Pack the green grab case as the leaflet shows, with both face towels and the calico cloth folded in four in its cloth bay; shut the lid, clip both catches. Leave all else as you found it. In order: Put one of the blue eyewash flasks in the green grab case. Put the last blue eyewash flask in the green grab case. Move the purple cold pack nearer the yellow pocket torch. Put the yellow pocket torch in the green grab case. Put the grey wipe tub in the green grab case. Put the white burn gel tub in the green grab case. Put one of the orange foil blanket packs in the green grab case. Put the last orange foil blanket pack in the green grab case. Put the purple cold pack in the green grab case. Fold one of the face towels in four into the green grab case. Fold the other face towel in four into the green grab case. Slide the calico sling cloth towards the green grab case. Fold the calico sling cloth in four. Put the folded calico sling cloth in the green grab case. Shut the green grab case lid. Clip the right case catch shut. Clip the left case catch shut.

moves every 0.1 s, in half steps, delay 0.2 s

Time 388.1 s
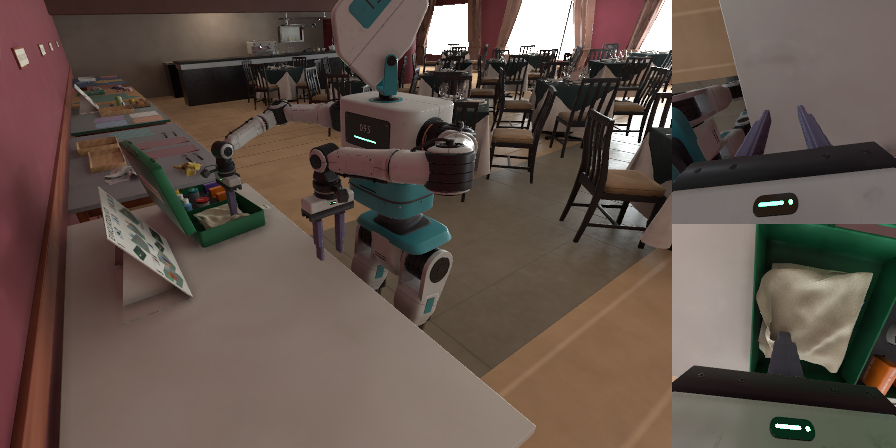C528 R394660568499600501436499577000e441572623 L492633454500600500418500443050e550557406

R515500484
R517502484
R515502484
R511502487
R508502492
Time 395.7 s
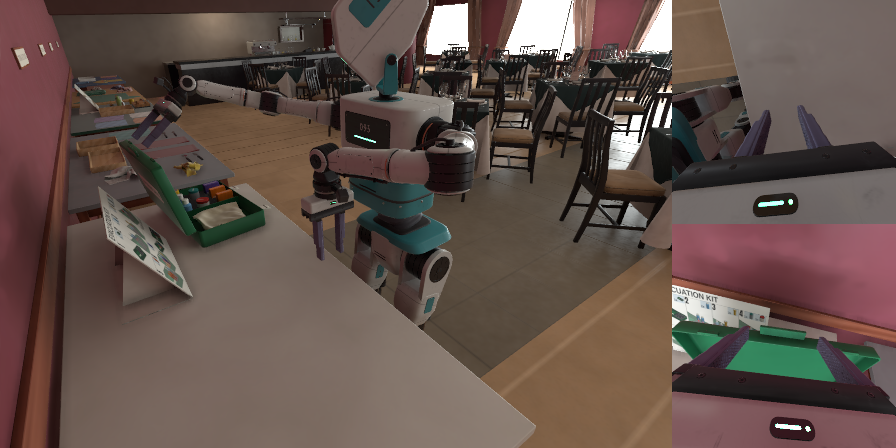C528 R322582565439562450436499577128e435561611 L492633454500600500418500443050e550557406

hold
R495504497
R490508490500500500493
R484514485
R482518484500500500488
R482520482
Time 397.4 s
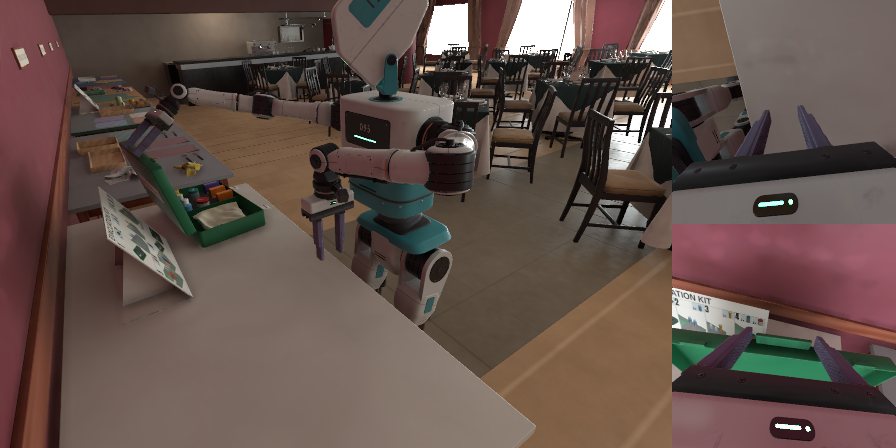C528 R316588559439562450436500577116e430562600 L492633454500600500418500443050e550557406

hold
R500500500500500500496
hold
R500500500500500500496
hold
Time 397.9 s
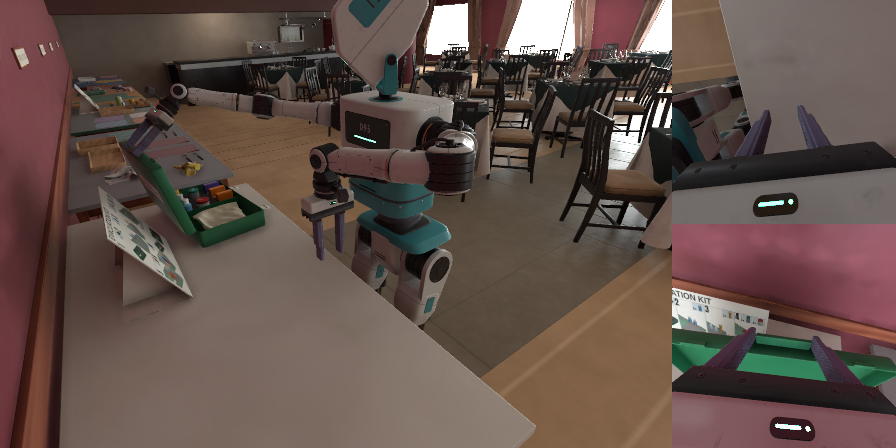C528 R316588559439562450436500577104e430562600 L492633454500600500418500443050e550557406

R500500500500500498496
hold
hold
hold
hold
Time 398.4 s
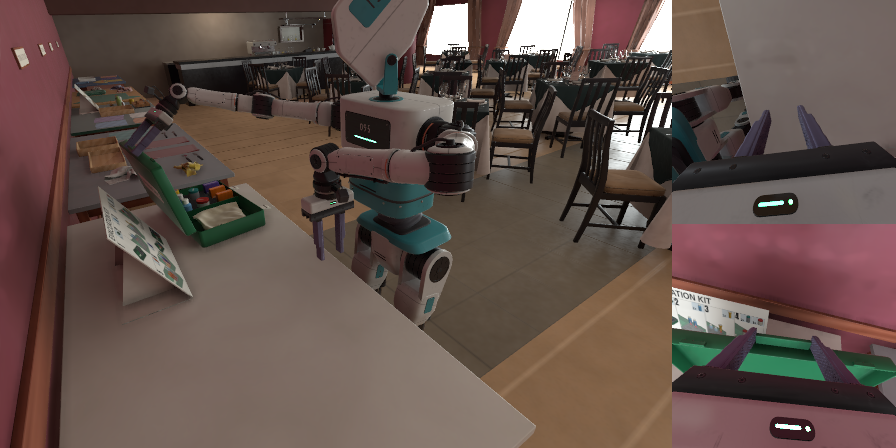C528 R316588559440562450436500577100e430561599 L492633454500600500418500443050e550557406

R508496508
R518492516
R530488526
R538488530
R540488534
R540490534
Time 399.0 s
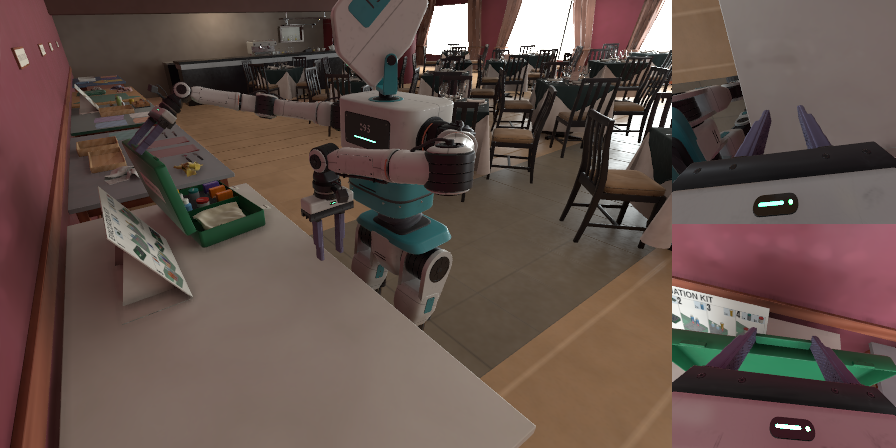C528 R319587562440562450436500577100e433562606 L492633454500600500418500443050e550557406

R540492532502500498500
R540494532
R540496532
R540498532502500498500
R540500532
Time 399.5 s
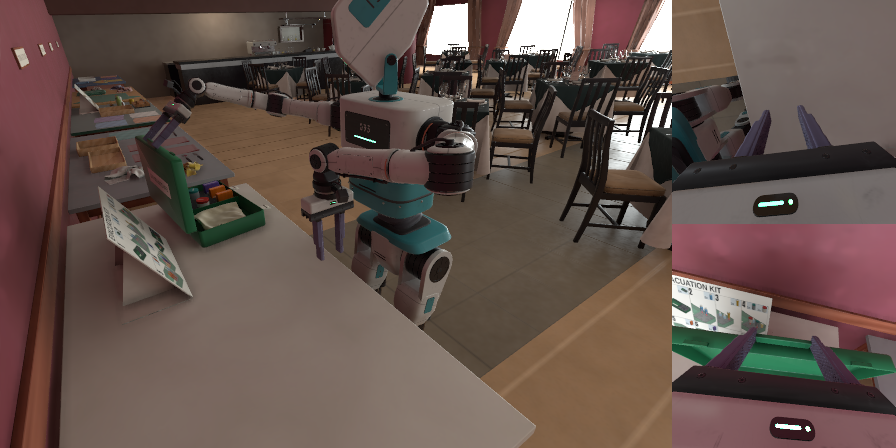C528 R330585571440562450436500577100e441564621 L492633454500600500418500443050e550557406

R540502532502500498500
R540504532
R540506532501500496500
R540508532
R540508532
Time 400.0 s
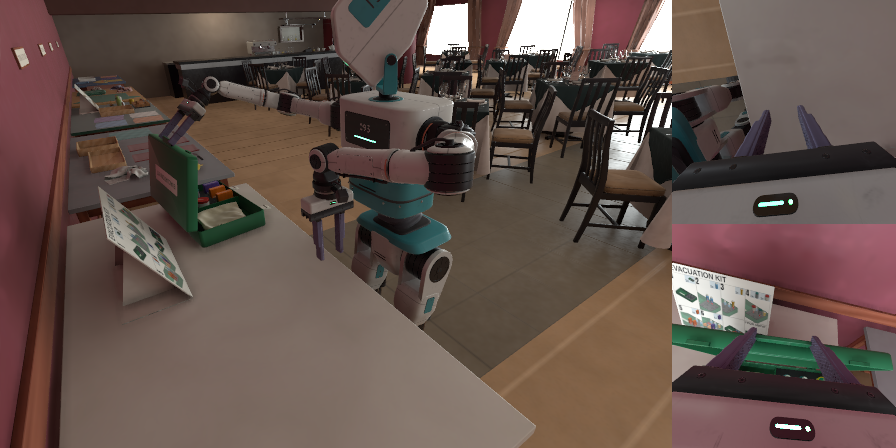C528 R341586580441563450436500577100e450566633 L492633454500600500418500443050e550557406

R540510532
R538512530501500496500
R538514530e535508527
R538516530e539510526
R538518530e538510524
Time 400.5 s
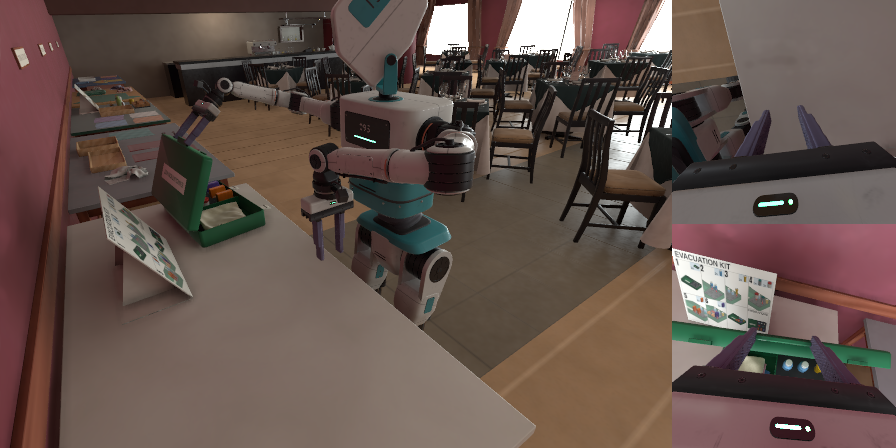C528 R351589588442565451435500576100e460566641 L492633454500600500418500443050e550557406

R535518529499500496500e533506521
R530514522e528504516
R520508516e519502512
R512502508e510502506
R505498503500500498500e502502502
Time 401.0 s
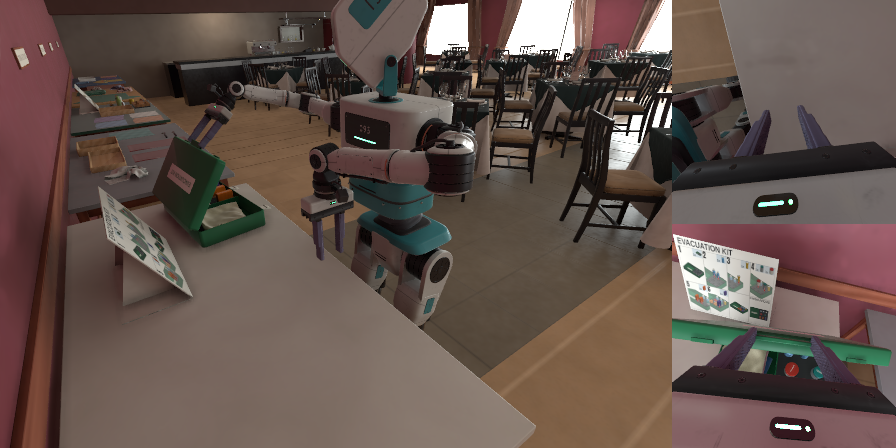C528 R360594596442565451436500576100e470568647 L492633454500600500418500443050e550558406

Re500500500
hold
R504498501498500498505
R512504508
R520510514498500500500
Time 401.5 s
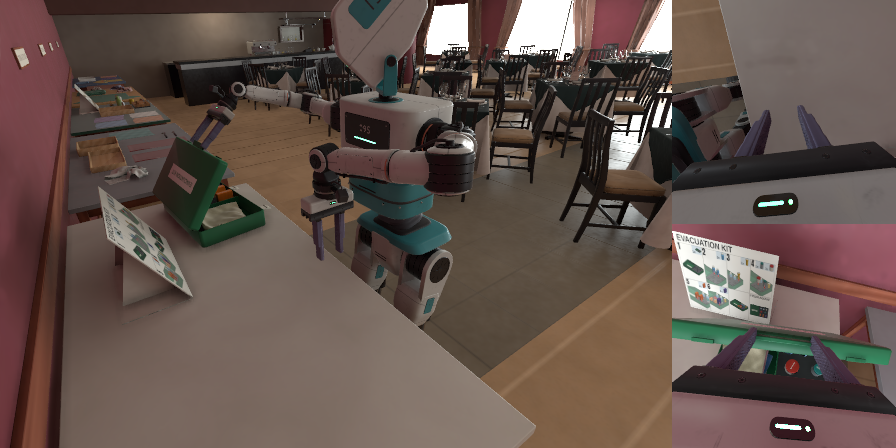C528 R361595597442566452436500577100e471568647 L492633454500600500418500443050e550558406

R527518521496500501500
R532524526497500503500
R535530527497500503500e549514516
R534532525497500503500e546516514
R532532524496500501500e541514511
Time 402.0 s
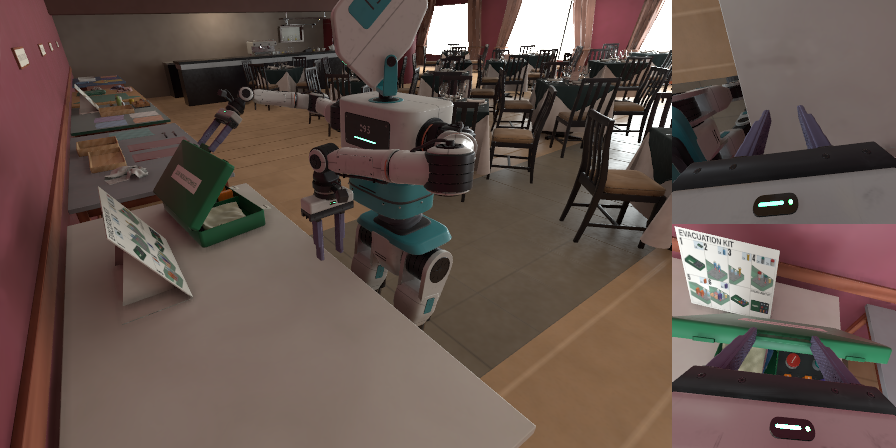C528 R367600602441563450436500577100e478569650 L492633454500600500418500443050e550558406

R532534522496500501500
R530536522496500501500
R529538520496500501500
R527540521497500503500
R527542519496500501500
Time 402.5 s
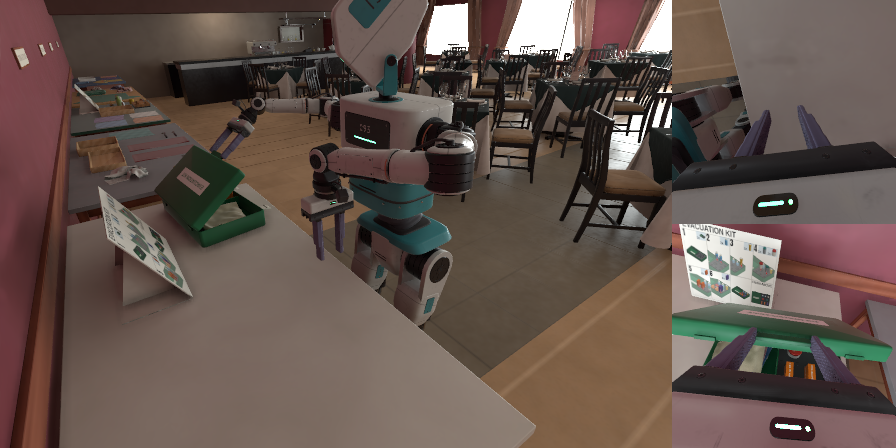C528 R375610608439560448436500577100e490573653 L492633454500600500418500443050e550557406

R524542517496500501500
R524544517496500501500
R524544515496500501500
R522546514496500501500
R522546514496500501500
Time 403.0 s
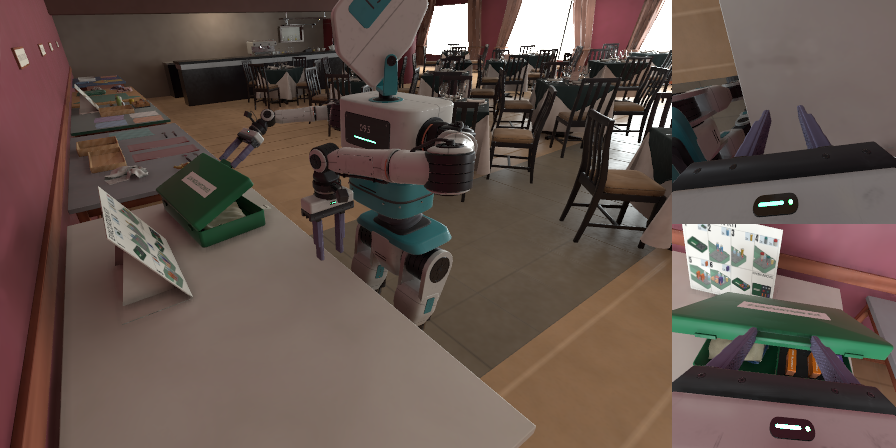C528 R381621614436556447436500577100e498579654 L492633454500600500418500443050e550557406

R519546512496500501500
R517544511
R514540509498500500500
R514536507496500501500
R512534506
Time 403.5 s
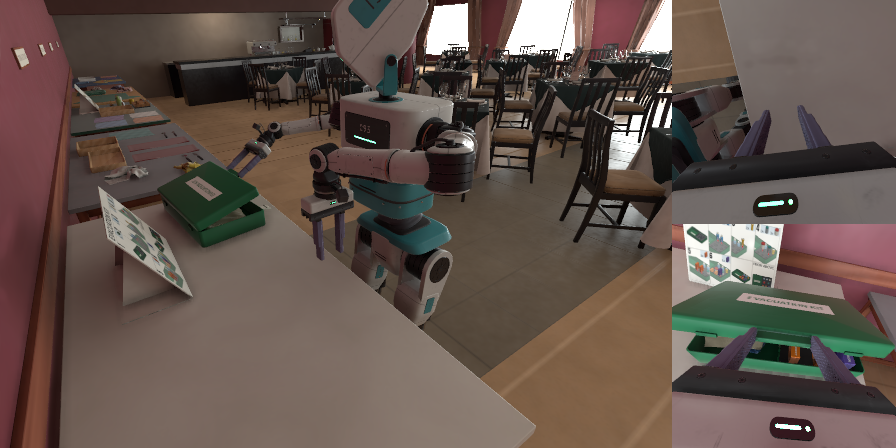C528 R385634617435552445436500577100e503587653 L492633454500600500418500443050e550557406

R512530506498500498500
R509526504
R509524502498500498500
R509522502
R507518503
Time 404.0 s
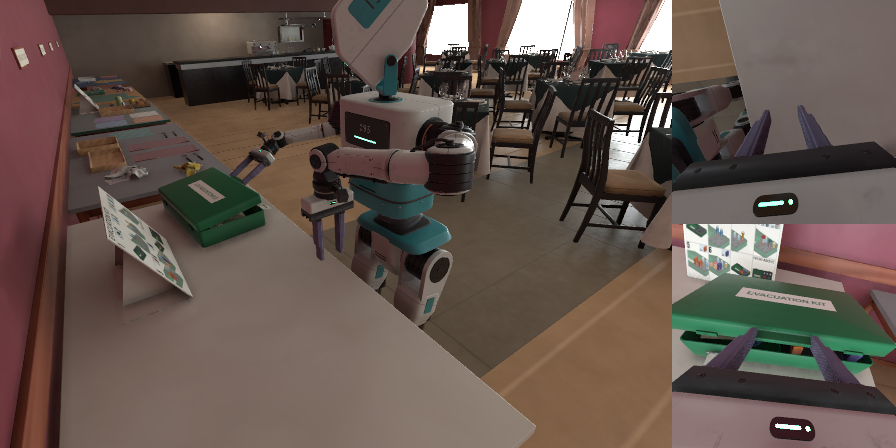C528 R387642619433549444436500577100e506594650 L492633454500600500418500443050e550557406

R506512501500500498500
hold
hold
hold
R504500501
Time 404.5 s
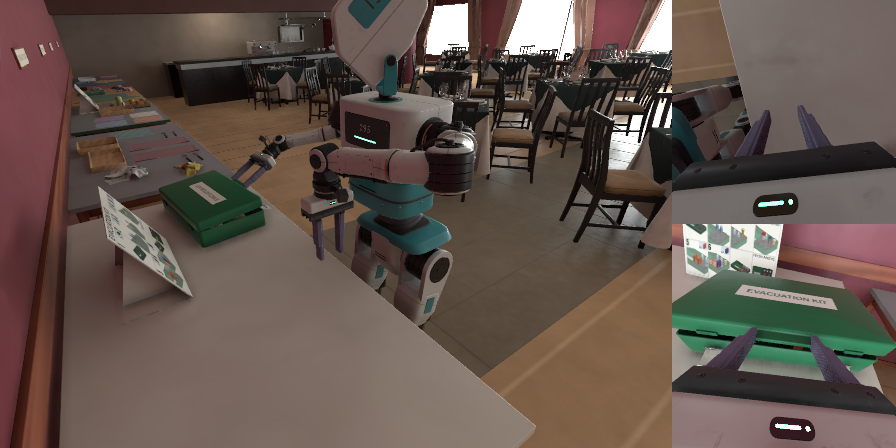C528 R387645619433548444436500577100e506597649 L492633454500600500418500443050e550557406

R506504501
R506508501
R506510501
R506510501
R506510501
R508510500
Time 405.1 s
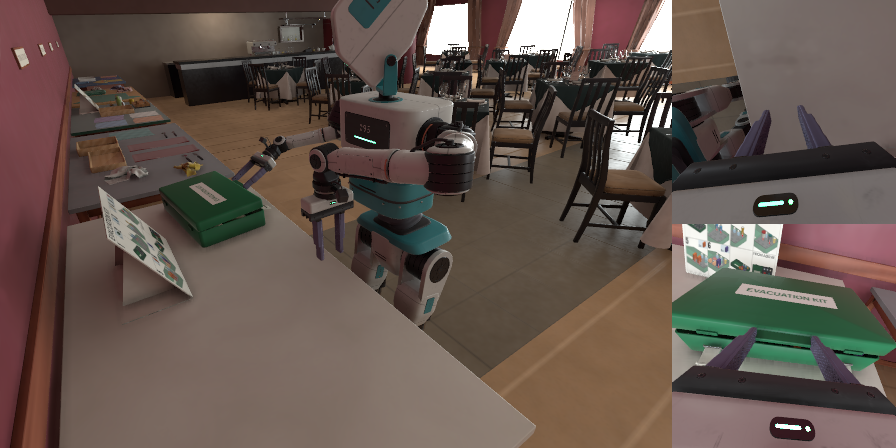C528 R388647619433548444436500577100e506598649 L492633454500600500418500443050e550557406

R508512500
R508510500
R508508500500500498500
R508506500
R508506500
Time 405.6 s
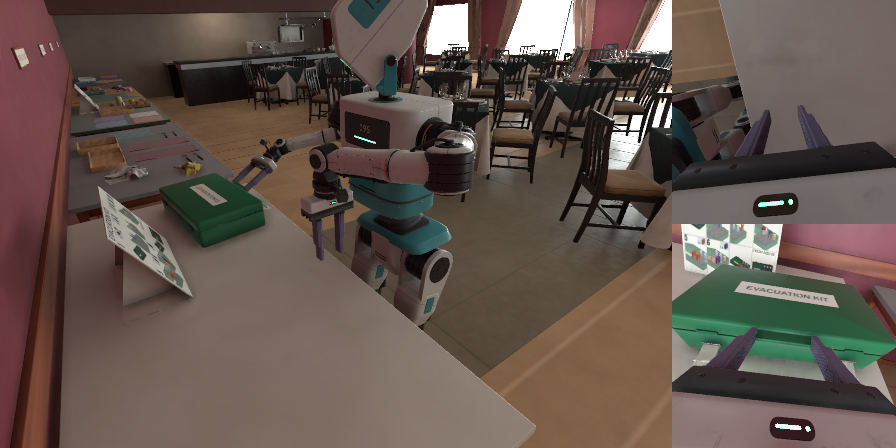C528 R388649619433548444436500577100e506600648 L492633454500600500418500443050e550557406

R508506500
R508506500
R508510500500500498500
R504498499
hold
hold
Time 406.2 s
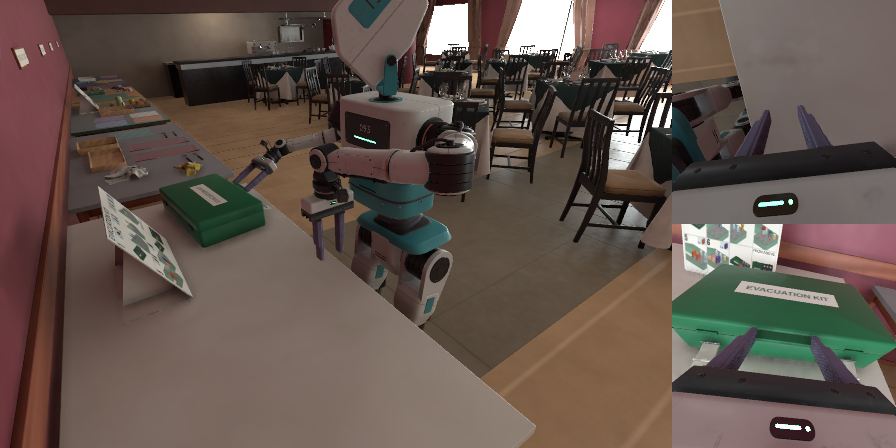C528 R388650619432547443436500577100e506601648 L492633454500600500418500443050e550557406

hold
hold
hold
R506500499500500500516
hold
hold
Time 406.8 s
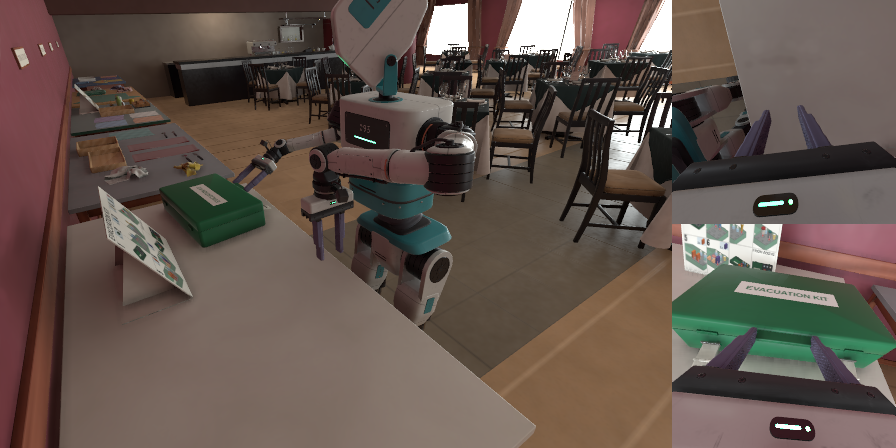C528 R388650619433548443436500577100e506600648 L492633454500600500418500443050e550557406

hold
hold
hold
hold
R503504503507500494500
R506508507511500487500
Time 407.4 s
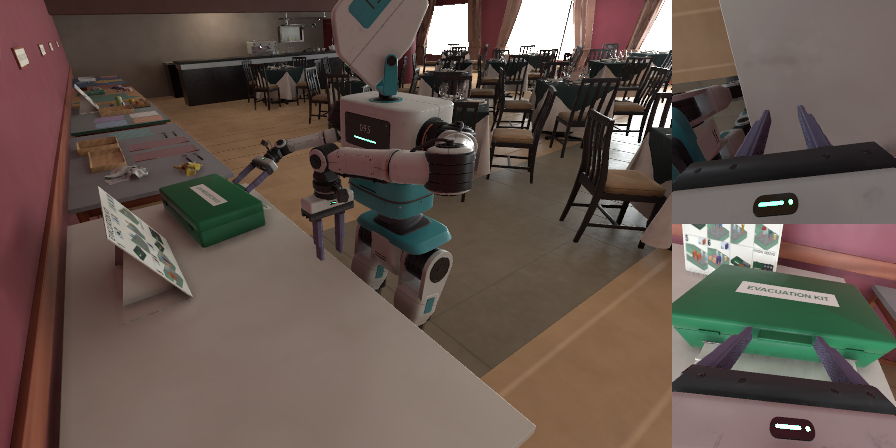C528 R389650619433548443436501577116e507601648 L492633454500600500418500443050e550557406

R508510508516502480500
R510512510521502473500
R511514512522502470500
R511514512521502473497
R513514511521504473500
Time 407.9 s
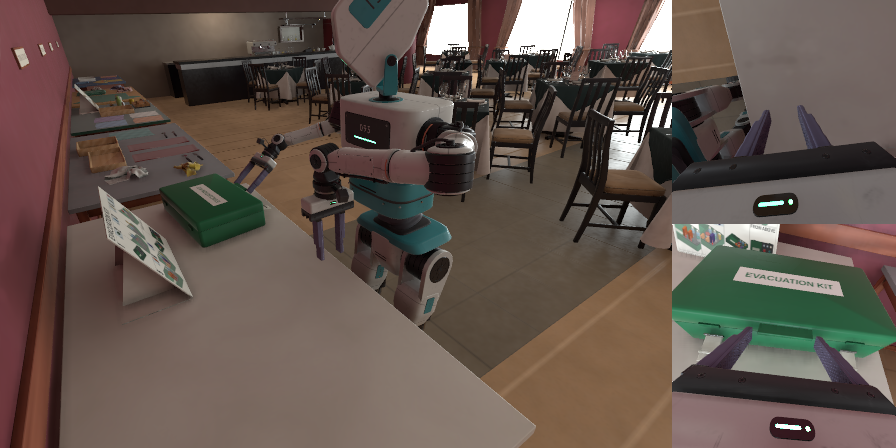C528 R390652621440563451437501577116e503588652 L492633454500600500418500443050e550557406

R513512511522504472500
R513512511522502472500
R513512513522502472500
R513512513522504470500
R514510515522504470496
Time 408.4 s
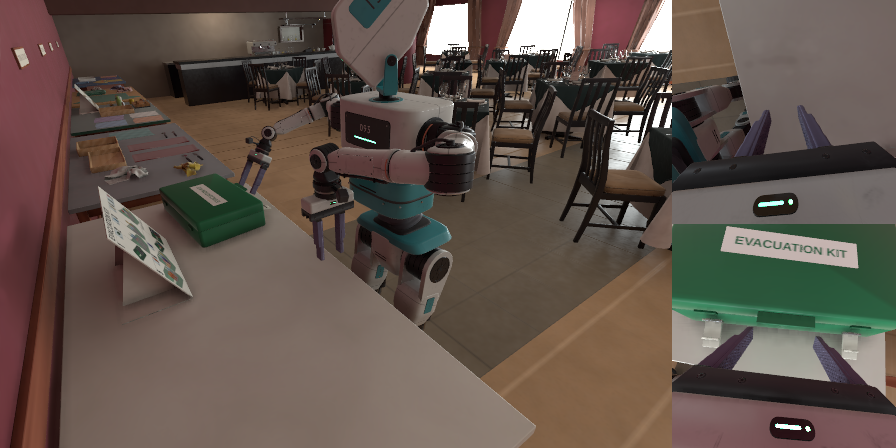C528 R394656624459585467439501579113e491571654 L492633454500600500418500443050e550557406

R512508516522502472500
R514508515521502473497
R514508517520504471500
R513506520522504470495
R511504520522504470500
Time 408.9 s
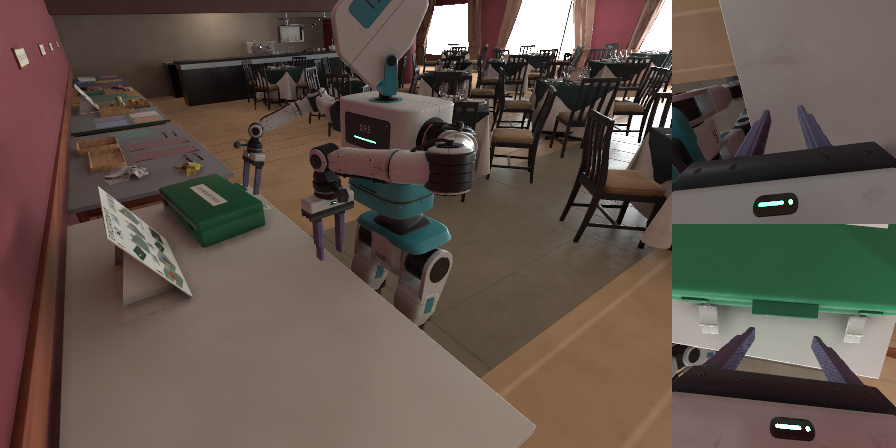C528 R397658628483598487442501581106e478566650 L492633454500600500418500443050e550557406

R511504522520504471492
R512502524520506471500
R510498526520508471489
R507496531518508471500
R506496534518508471489
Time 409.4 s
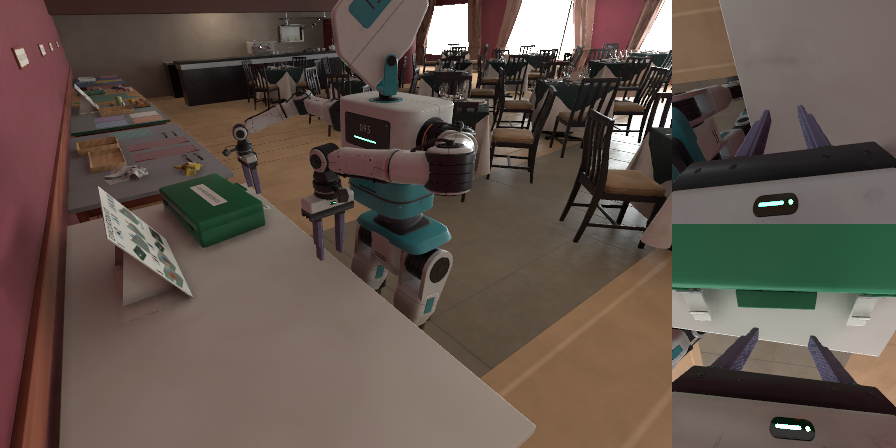C528 R401659634511599506446501584093e463568643 L492633454500600500418500443050e550557406

R506496536518508471500
R506494534518508471489
R506494534520508469500
R506494534520508471489
R502494528517506476500
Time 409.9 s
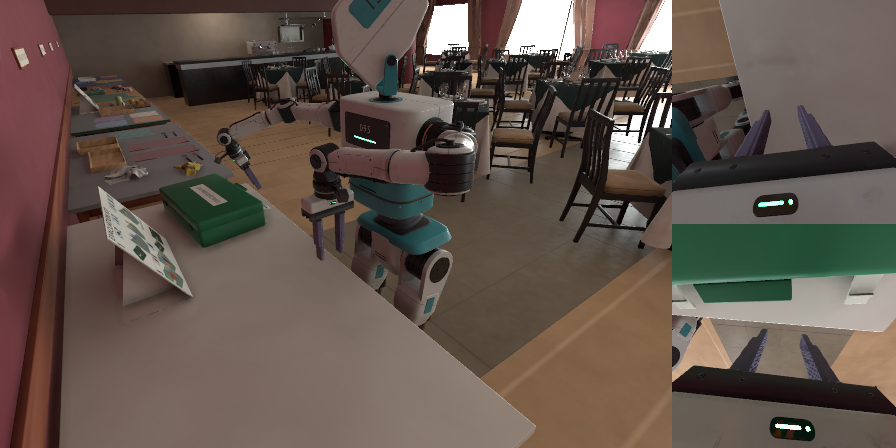C528 R403658643539590519453501588060e448573630 L492633454500600500418500443050e550557406

R502494520513504483500
R502496510506502492500e474540428
Re490520463
R501500504502500500500
hold
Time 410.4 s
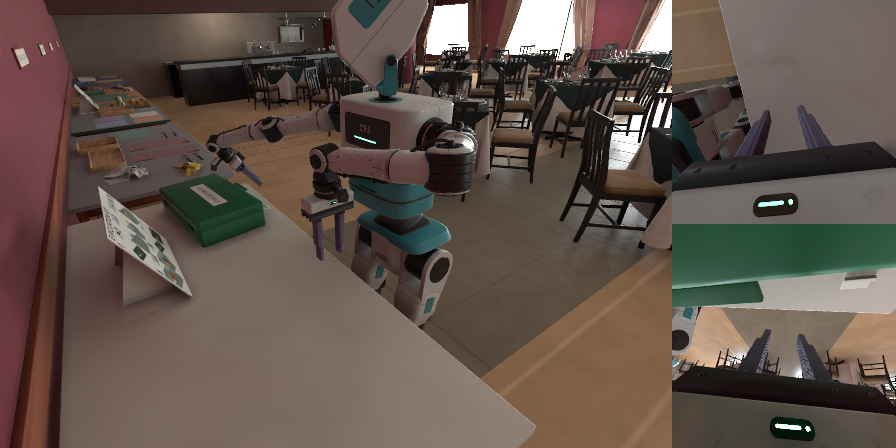C528 R404657649557578526458500591049e434585607 L492633453500600500418500443050e550557406

hold
hold
R496500501499500504495e512472544
R496500501496500509500
R498500502493500514485
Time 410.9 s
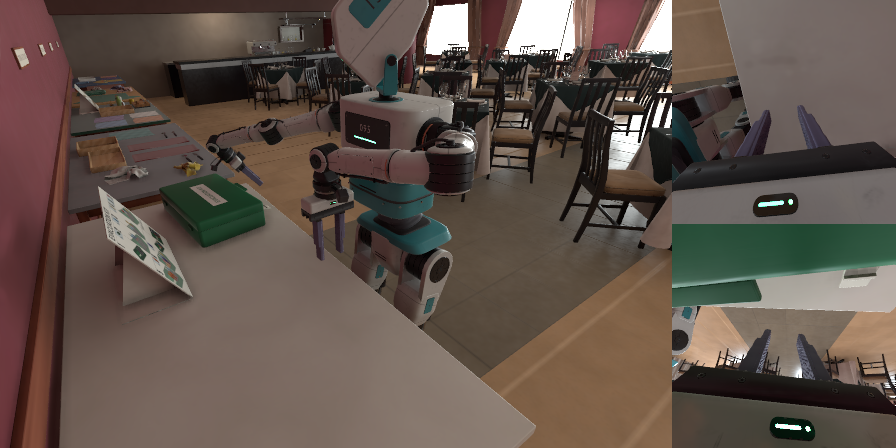C528 R404657649557578527458499591049e434586605 L492633454500600500418500443050e550557406

R492500500488500521500
R489500498486502528491
R487500499485502532500
R488498501485500532491
R487498499484500530500
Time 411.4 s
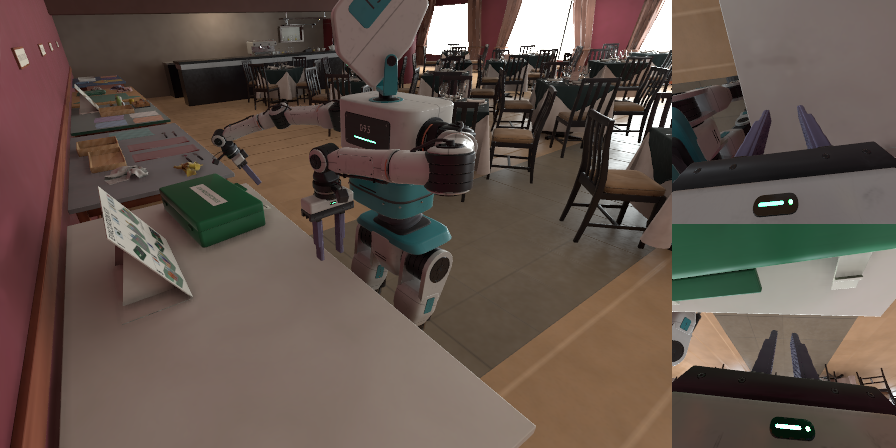C528 R402657649543588521459499591025e444575626 L492633454500600500418500443050e550557406

R485498499482500531493
R484500502483502533500
R486500503485502532492
R484502504487500532500
R483504506485500532500
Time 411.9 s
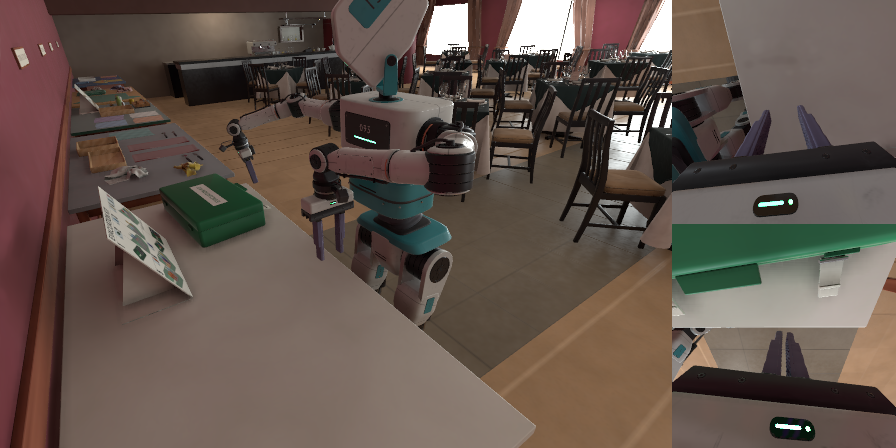C528 R398656649515599507459499591008e460568641 L492633454500600500418500443050e550557406

R482508510485502532500
R481512515487502532500e546504522
R479516515487502532500
R477516517485502532500
R478516519487502532500
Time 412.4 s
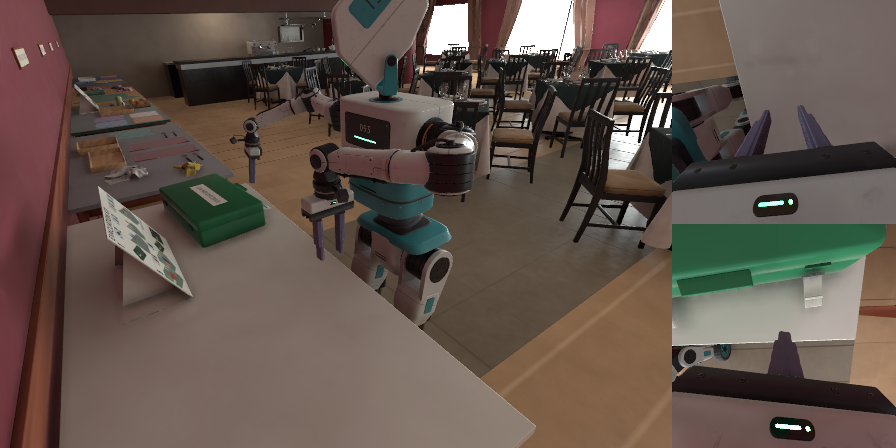C528 R394658652485599495461499592000e474566649 L492633454500600500418500443050e550558406

R478516519487502532500
R478514519487502532500
R478514521487504532500
R478514521487504534500
R478512521487502534500
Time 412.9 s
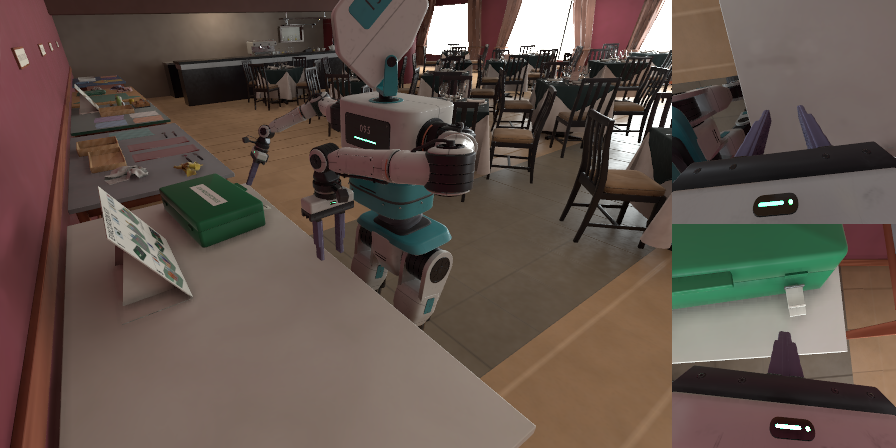C528 R387663657456588483463499593000e483572652 L492633454500600500418500443050e550558406

R480512521487502532500
R482512518488502529500
R485510514491502525500
R490508508494502518500
R495504505e503532487
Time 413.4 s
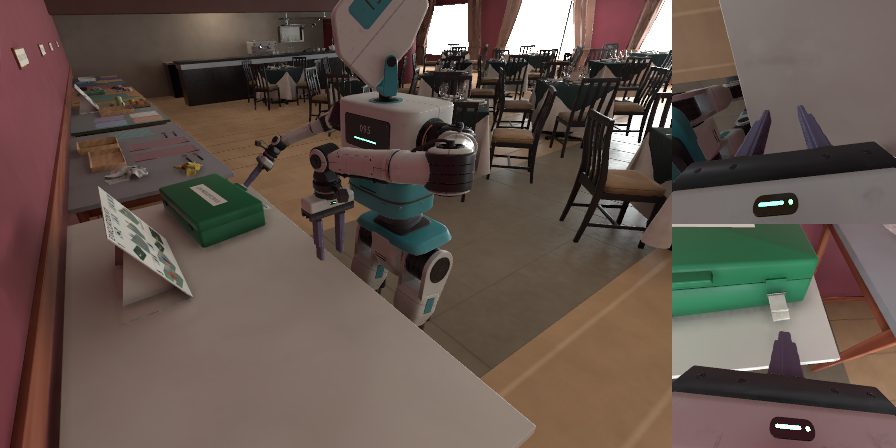C528 R382666663432568475465500594000e491591650 L492633454500600500418500443050e550558406

Re501514494
hold
R500500500500500500500
hold
R500500498
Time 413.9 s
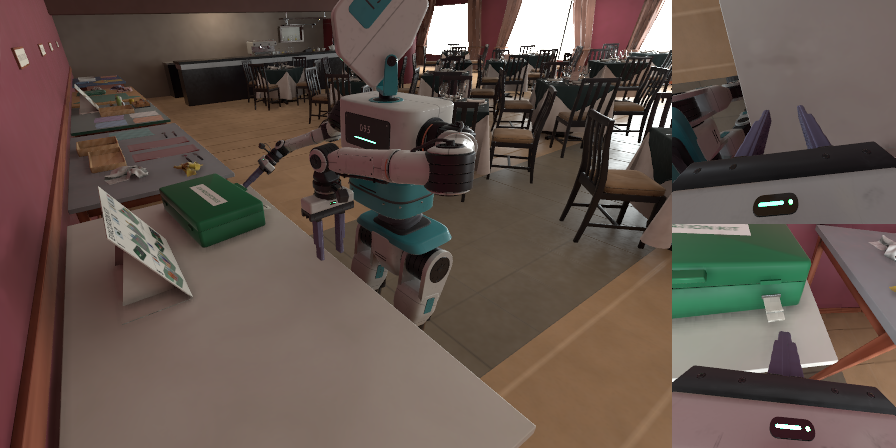C528 R380667664426562473466500594000e491598648 L492633454500600500418500443050e550557406

R495506495
R490512490
R482514486498500502500e489522486
R480514482e486528483
R480510482e487522487
R480502484e488510492
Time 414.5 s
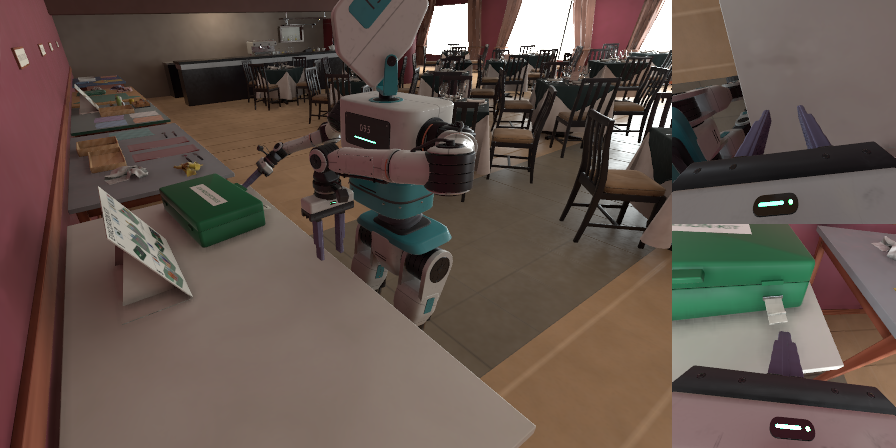C528 R377670661425561473466500594000e490601646 L492633454500600500418500443050e550557406

R487492489e496498499
R494480493e503490505
R500476498
R498472498
R495470497
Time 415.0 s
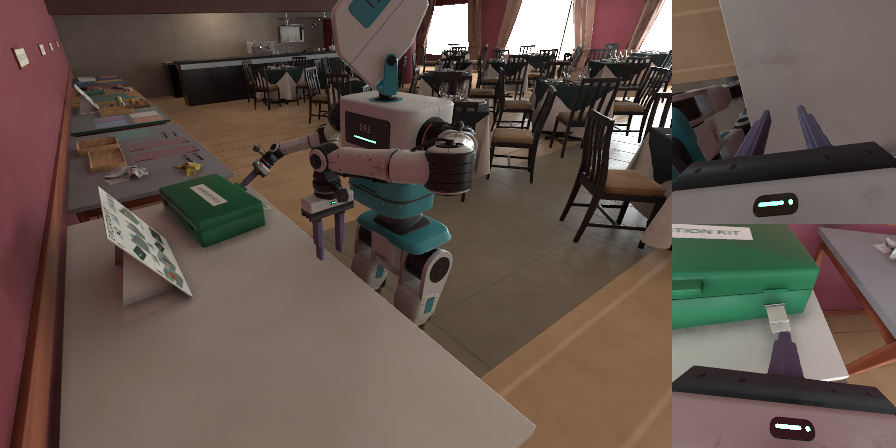C528 R374668658426561473466500594000e488603645 L492633454500600500418500443050e550557406

R495470495
R493474495
R490474494
R490476490
R487478489
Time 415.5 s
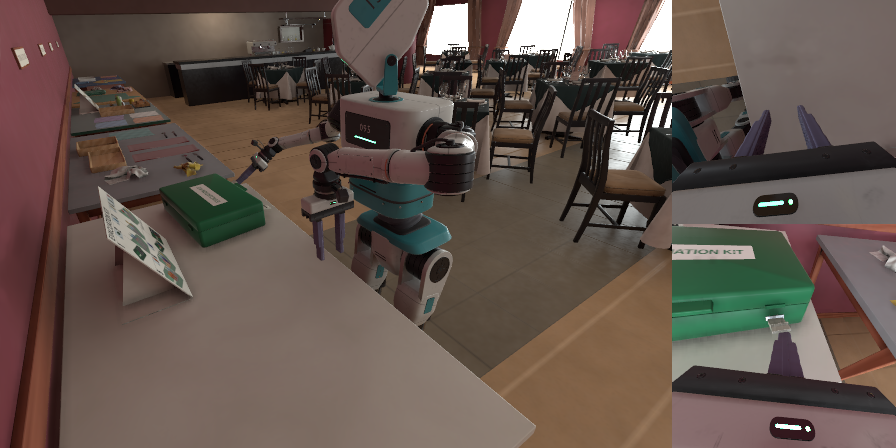C528 R373661657426561473466500594000e489599647 L492633454500600500418500443050e550557406

R485482487
R484484485
R487488489
R490492494
hold
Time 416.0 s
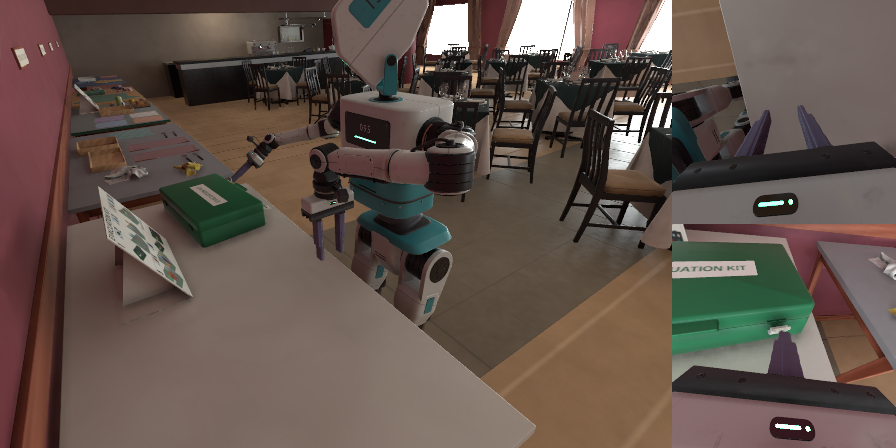C528 R369655654426561473466500594000e488595648 L492633454500600500418500443050e550557406

R500500498
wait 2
R500500500
R498500498
hold
R495498497
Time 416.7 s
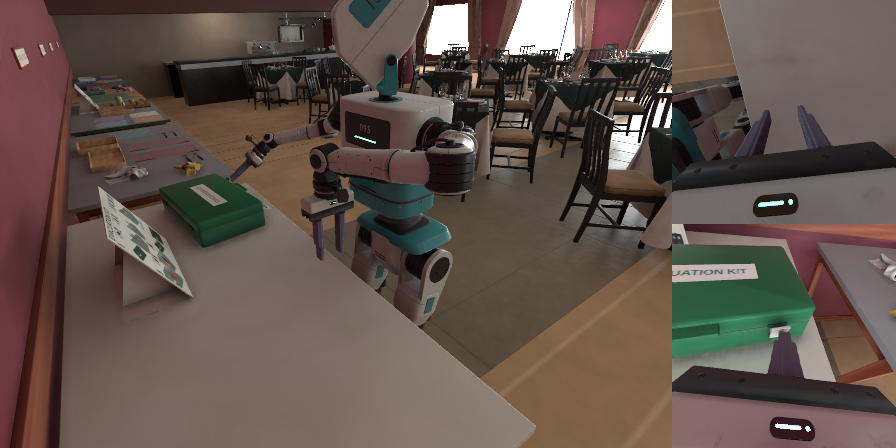C528 R368655653426561473466500594000e487595648 L492633454500600500418500443050e550557406

R493498495502500498500
R493498495
R495498497
R497500497
R497500497
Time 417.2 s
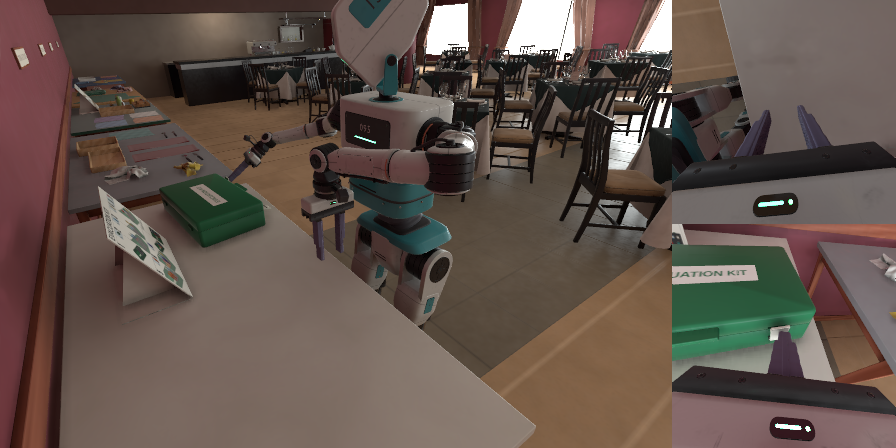C528 R367654652426562473466500594000e486594648 L492633454500600500418500443050e550557406

R495498497
R495498497
R497500497
R497500497
hold
